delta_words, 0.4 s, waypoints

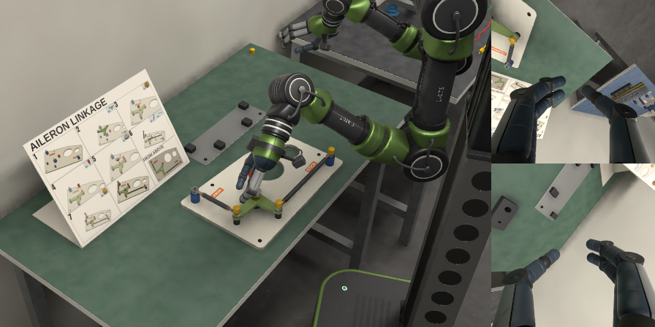R 160 999 1652, -70 69 21, -71 -62 -34, 40, tips 0 -29 145, 12 28 146, -12 28 146. L 23 972 1011, -38 92 -11, -6 -14 -99, 23, tips 0 21 145, 12 -20 147, -12 -20 147. Base. Camera 1270, 2 66 75, 100 -2 0

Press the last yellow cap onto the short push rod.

R left 21 up 13 away 112 tipaway 32 ccw 20 tipright 17 open 1t500500500i500500500m500499500 L right 0 tipaway 0 close 1t500500500i500500499m500500500
